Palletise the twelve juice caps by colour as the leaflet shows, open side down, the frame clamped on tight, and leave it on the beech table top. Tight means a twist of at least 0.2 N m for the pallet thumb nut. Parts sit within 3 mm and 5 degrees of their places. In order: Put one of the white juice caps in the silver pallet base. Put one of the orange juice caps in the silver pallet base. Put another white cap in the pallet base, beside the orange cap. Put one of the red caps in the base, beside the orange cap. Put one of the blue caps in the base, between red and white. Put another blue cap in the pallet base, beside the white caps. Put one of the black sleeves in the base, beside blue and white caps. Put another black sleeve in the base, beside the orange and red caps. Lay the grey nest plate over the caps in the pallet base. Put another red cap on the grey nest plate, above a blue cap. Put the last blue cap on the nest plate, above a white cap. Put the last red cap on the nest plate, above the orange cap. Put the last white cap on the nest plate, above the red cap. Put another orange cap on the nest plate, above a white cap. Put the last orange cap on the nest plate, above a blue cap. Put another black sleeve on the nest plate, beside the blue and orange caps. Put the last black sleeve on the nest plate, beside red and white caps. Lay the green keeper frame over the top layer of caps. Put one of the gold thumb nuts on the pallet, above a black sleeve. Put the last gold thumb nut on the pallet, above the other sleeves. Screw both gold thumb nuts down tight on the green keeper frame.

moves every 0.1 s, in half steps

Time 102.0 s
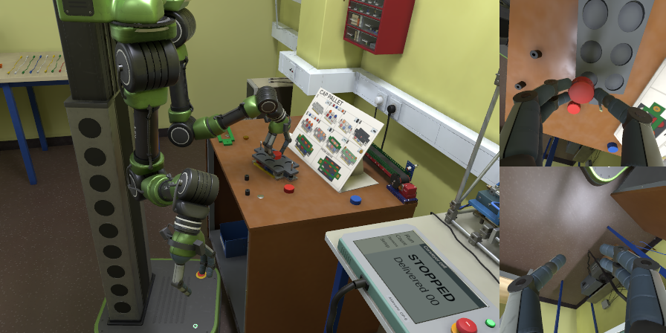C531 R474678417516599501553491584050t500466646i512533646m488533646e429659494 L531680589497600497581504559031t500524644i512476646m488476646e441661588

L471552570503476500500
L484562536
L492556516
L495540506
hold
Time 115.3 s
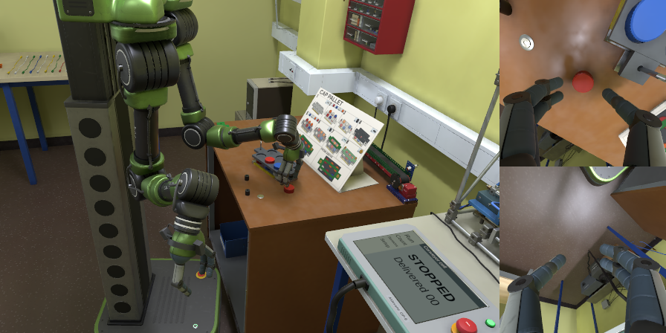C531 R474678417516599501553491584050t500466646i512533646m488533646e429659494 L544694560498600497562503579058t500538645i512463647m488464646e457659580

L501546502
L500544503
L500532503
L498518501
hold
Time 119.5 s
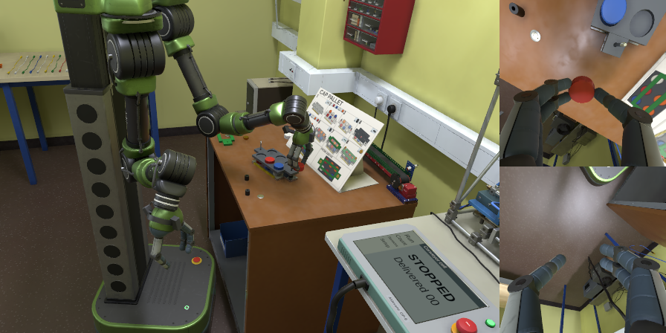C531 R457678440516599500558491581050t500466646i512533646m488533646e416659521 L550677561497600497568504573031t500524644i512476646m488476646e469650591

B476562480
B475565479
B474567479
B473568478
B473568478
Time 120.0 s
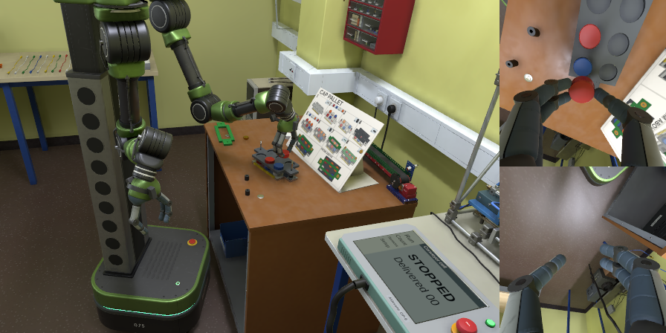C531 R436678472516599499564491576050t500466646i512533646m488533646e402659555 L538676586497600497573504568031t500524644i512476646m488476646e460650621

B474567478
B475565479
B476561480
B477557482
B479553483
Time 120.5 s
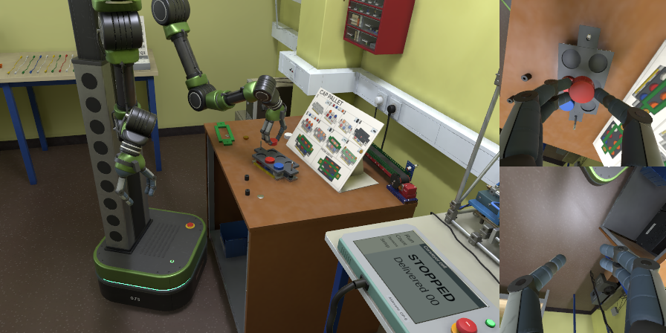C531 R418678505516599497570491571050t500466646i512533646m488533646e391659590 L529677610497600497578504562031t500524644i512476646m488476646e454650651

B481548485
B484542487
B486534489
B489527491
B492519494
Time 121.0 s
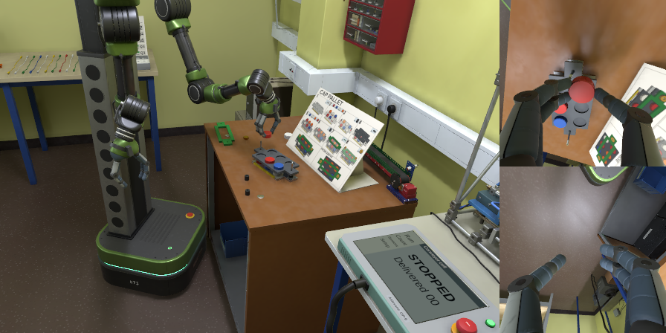C531 R409677526515599496573491568050t500466646i512533646m488533646e385659612 L524676626497600497581504558031t500524644i512476646m488476646e451650670

L498500497502500499500 B496511496
hold
hold
Lt500486496m500514496
hold
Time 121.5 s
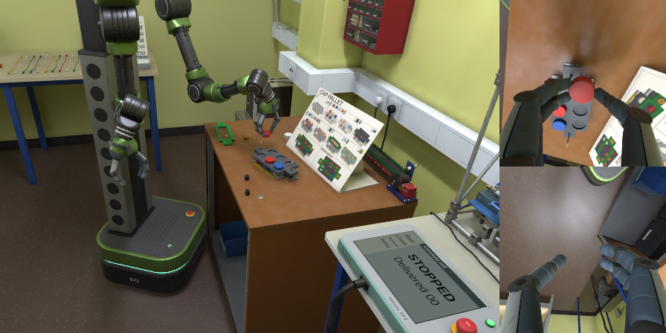C531 R407678528515599497574491567050t500466646i512533646m488533646e384659614 L523677627497600498581503558031t500524644i512476646m488476646e451650673

hold
hold
hold
hold
L513496484500504500500
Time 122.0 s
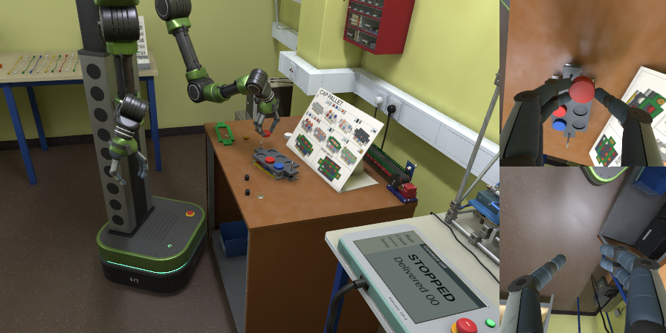C531 R407678528515599496574491567050t500466646i512533646m488533646e384659615 L523677627497600498581503558031t500525645i512476646m488476646e450650673

L526498467500506500500t500486496i500512496m500512496
L539514451500510500500
L542538448500512500500
L533556460
L518564477
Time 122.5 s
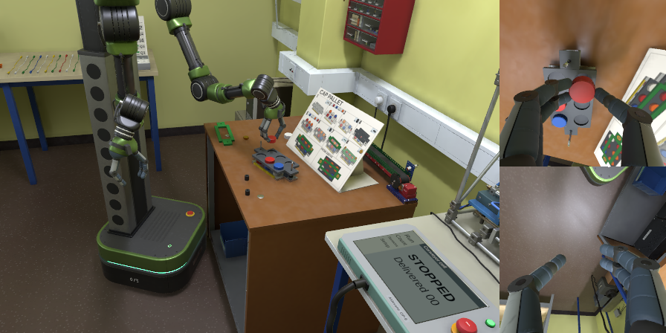C531 R407678528515599497574491567050t500466646i512533646m488533646e384659615 L530681620497600499585503553031t500525645i512477646m488477646e455646668

L506560491
L500550500
L498534501
hold
hold
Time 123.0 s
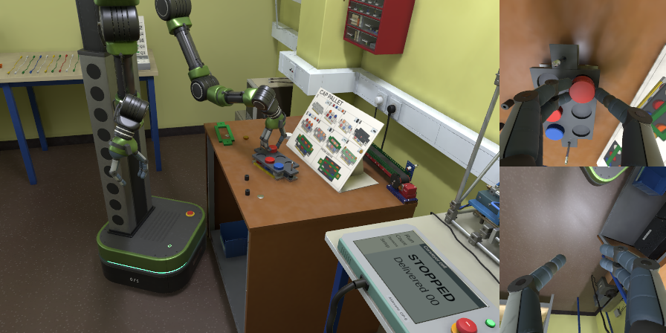C531 R407678528515599497574491567050t500466646i512533646m488533646e384659615 L530690618497600499585503552031t500525645i512477646m488477646e455646668

hold
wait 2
L498500501
L498504501
L498508501
L498512501
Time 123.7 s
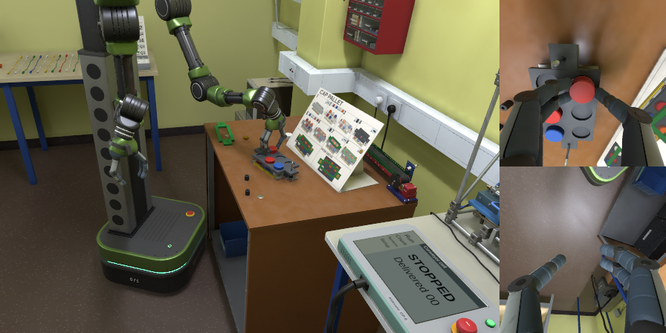C531 R407678528515599497574491567050t500466646i512533646m488533646e384659615 L530691618497600499585503552031t500525645i512477646m488477646e455646668

hold
L498506501
hold
hold
hold
Lt500489497i500509497m500509497
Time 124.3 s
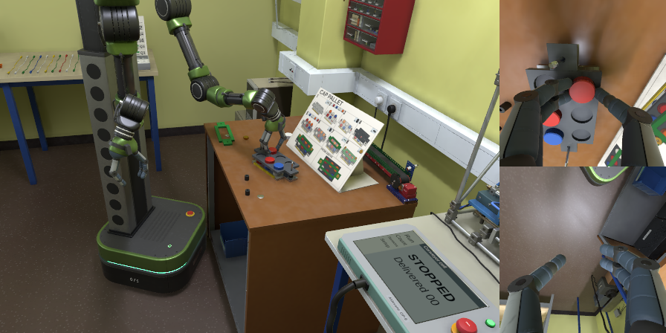C531 R407678528515599497574491567050t500466646i512533646m488533646e384659615 L530692618497600499585503552031t500525645i512477646m488477646e454647668

L498496504t500496499i500503499m500503499
L497494502t500501500i500499500m500499500
L497490502t500502500i500498500m500498500
L498484501t500503500i500497500m500497500
L498474501t500504500i500496500m500496500
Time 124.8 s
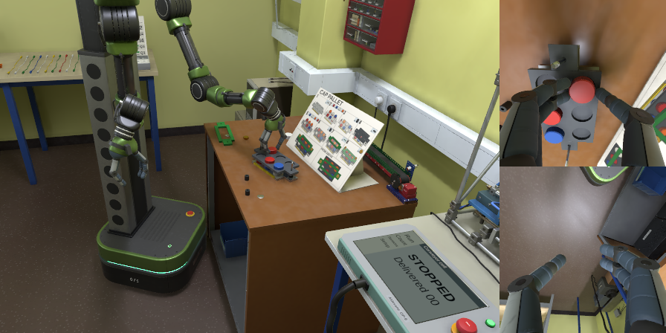C531 R407678528515599497574491567050t500466646i512533646m488533646e384659615 L530691618497600498585503552038t500528645i512473646m488473646e454647668

L498450501t500510500i500490500m500490500
L500430510
L505426538i500493500
L509436575500498500500m500496501
L516462609500496500500t500501501
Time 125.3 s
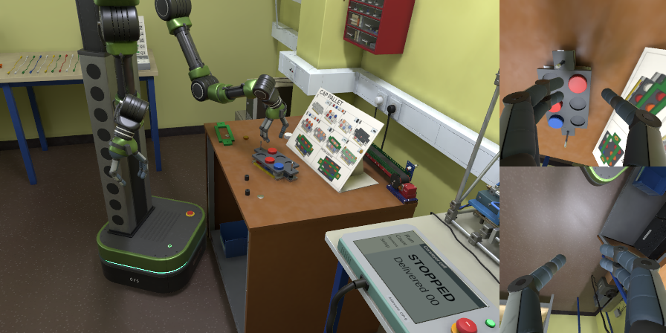C531 R407678528515599497574491567050t500466646i512533646m488533646e384659615 L531680624497600498585503553056t500537645i512464646m488464646e455647669

L521488630
L525510639500496500500
L531522640500494500500
L538530637
L545536632502494499500
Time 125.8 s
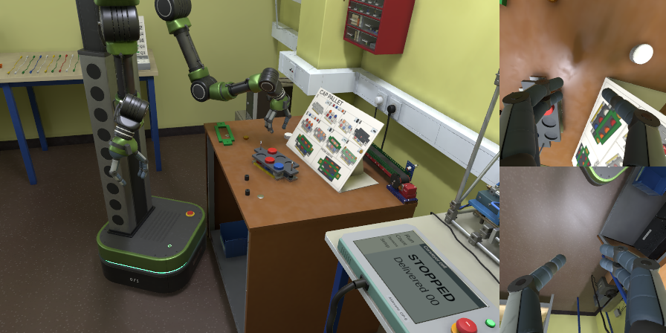C531 R407678528515599497574491567050t500466646i512533646m488533646e384659615 L537682650497600498583504555057t500538646i512464646m488463647e453652681

L554540628502494499500
L563540620502494499500
L565538606
L562534588500496500500
L553532568
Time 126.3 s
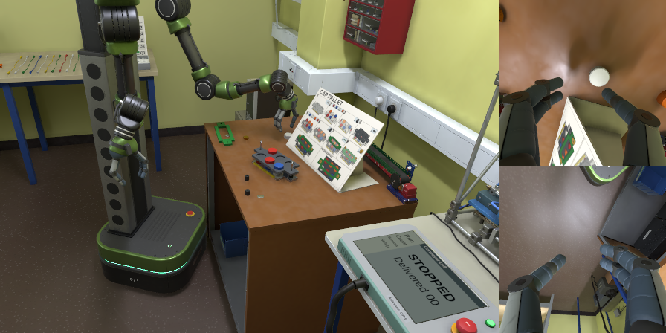C531 R407678528515599496574491567050t500466646i512533646m488533646e384659615 L549690671497600498581504558057t500538646i512464646m488463647e456652689

L540530550499496498500
L525522531
hold
L505504507502500499500
hold
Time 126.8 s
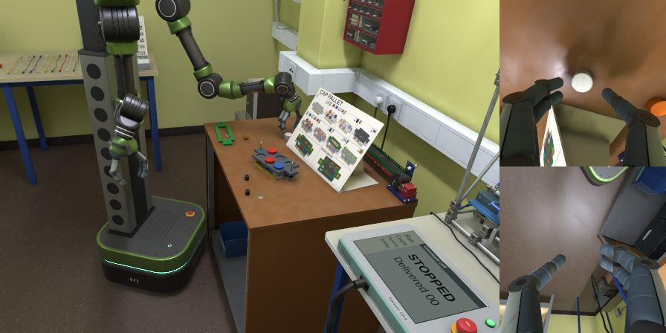C531 R407678528515599496574491567050t500466646i512533646m488533646e384659615 L553693676497600498580503559057t500538646i512464646m488463647e459651690

hold
hold
L497516500
L496532501
L494544499
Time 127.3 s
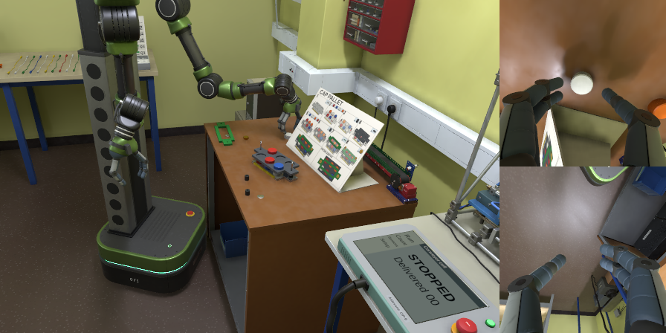C531 R407678528515599496574491567050t500466646i512533646m488533646e384659615 L553696676497600498581503559057t500538646i512464646m488463647e459651690

L494544499
L497532500
hold
hold
hold
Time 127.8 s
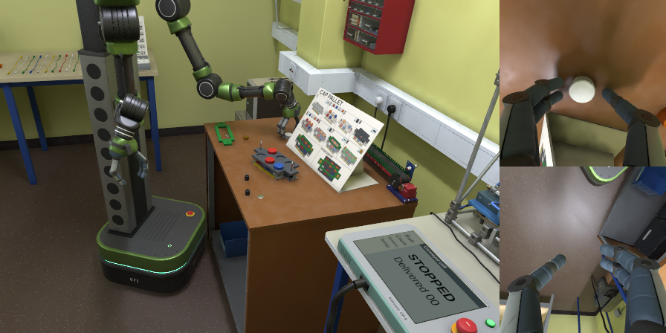C531 R407678528515599496574491567050t500466646i512533646m488533646e384659615 L553701676497600498581503559057t500538646i512464646m488463647e458651691

hold
L497500500
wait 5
Lt500491500i500508501m500509500
Lt500488500i500512501m500512500
Lt500488499i500512500m500512499
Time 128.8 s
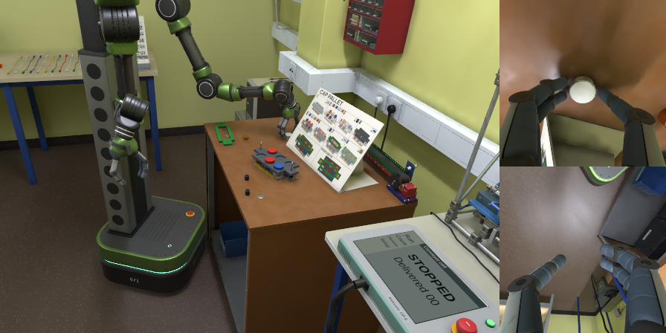C531 R407678528515599496574491567050t500466646i512533646m488533646e384659615 L553701676497600498581503559041t500529646i512472647m488471647e458651691

Lt500496499i500503499m500503499
Lt500489497i500508498m500509498
Lt500483494i500512496m500513496
L497498500t500479492i500517495m500517495
L497494500t500481493i500515495
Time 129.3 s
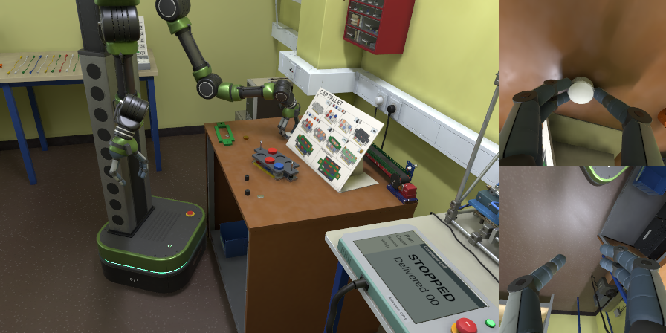C531 R407678528515599496574491567050t500466646i512533646m488533646e384659615 L553701676497600498581503559031t500523644i512475646m488475646e458651691

L497476500t500483494i500515496
L497448500m500516496
L484426484499502498500t500484495
L463418455500510500500
L442422426500516500500
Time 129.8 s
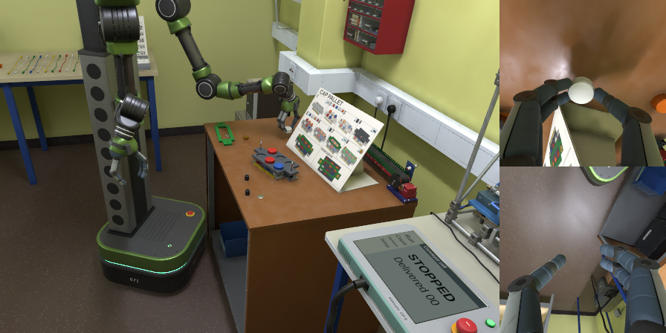C531 R407678528515599496574491567050t500466646i512533646m488533646e384659615 L550691672498600498582503557031t500524644i512476646m488475646e457652690

L429432403501522502500t500484495i500513496m500514496
L424444390500524500500t500485495
L425452384500526500500
L427460380498526501500i500512496m500513496
L430462378500526503500i500512497
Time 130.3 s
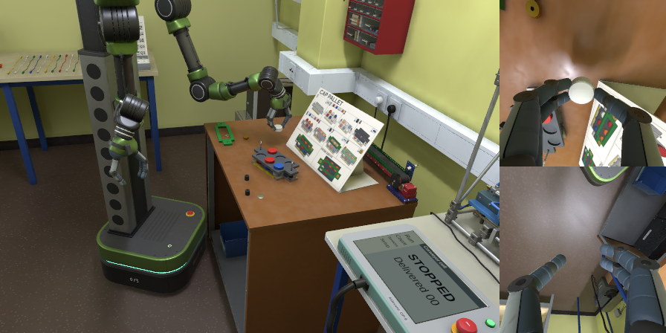C531 R407678528515599496574491567050t500466646i512533646m488533646e384659615 L536681650498600499590502543031t500524644i512476646m488475646e451653684

L434466375500528503500
L435470370500528500500
L438478368500528500500
L438486365500530500500
L443502368498530501500t500486496
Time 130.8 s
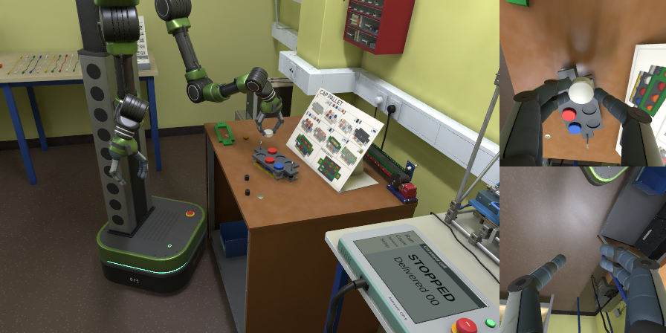C531 R407678528515599496574491567050t500466646i512533646m488533646e384659615 L525676625498600500597502526031t500524644i512476646m488475646e449651675

L448524378498530501500
L458546402498526501500
L470564438498518501500
L484570470i500511497
L492564489t500486496
